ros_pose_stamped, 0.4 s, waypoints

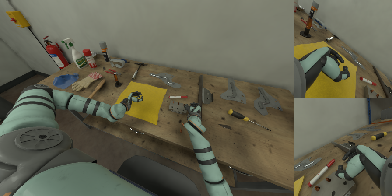R 536 -61 217, 70 57 -44, 63 -78 -1, 10, tips 14 24 91, 15 55 91, 5 37 66. L 466 218 254, 62 -76 -20, -75 -65 11, 6, tips 14 -26 91, 15 -52 92, 6 -37 62. Base. Head 22 46. Camera 92 32 708, 61 26 -75, 37 -93 -2
right_pose: {position: {x: 0.5355, y: -0.0614, z: 0.2169}, orientation: {x: -0.801, y: -0.279, z: -0.499, w: 0.180}}
right_gripper: {position: 0.0098}
right_thumb: {thumb_x: 0.0142, thumb_y: 0.0239, thumb_z: 0.0906}
right_index: {index_x: 0.0148, index_y: 0.0555, index_z: 0.0914}
right_middle: {middle_x: 0.0048, middle_y: 0.0372, middle_z: 0.0656}
left_pose: {position: {x: 0.4656, y: 0.2176, z: 0.2541}, orientation: {x: 0.717, y: -0.292, z: 0.557, w: 0.301}}
left_gripper: {position: 0.0057}
left_thumb: {thumb_x: 0.0144, thumb_y: -0.0263, thumb_z: 0.0910}
left_index: {index_x: 0.0150, index_y: -0.0522, index_z: 0.0918}
left_middle: {middle_x: 0.0055, middle_y: -0.0370, middle_z: 0.0623}
base: {forward: 0.0000, left: 0.0000, turn_left: 0.000}
head: {pan: 0.381, tilt: 0.802}

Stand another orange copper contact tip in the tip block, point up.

right_pose: {position: {x: 0.4867, y: -0.1299, z: 0.2356}, orientation: {x: -0.896, y: -0.292, z: -0.314, w: 0.114}}
right_thumb: {thumb_x: 0.0143, thumb_y: 0.0237, thumb_z: 0.0907}
right_index: {index_x: 0.0147, index_y: 0.0554, index_z: 0.0913}
right_middle: {middle_x: 0.0048, middle_y: 0.0363, middle_z: 0.0622}
left_pose: {position: {x: 0.4657, y: 0.2175, z: 0.2541}, orientation: {x: 0.717, y: -0.292, z: 0.557, w: 0.301}}
left_gripper: {position: 0.0053}
left_thumb: {thumb_x: 0.0145, thumb_y: -0.0264, thumb_z: 0.0910}
left_index: {index_x: 0.0150, index_y: -0.0523, index_z: 0.0918}
left_middle: {middle_x: 0.0055, middle_y: -0.0371, middle_z: 0.0616}
base: {forward: 0.0000, left: -0.0001, turn_left: 0.000}
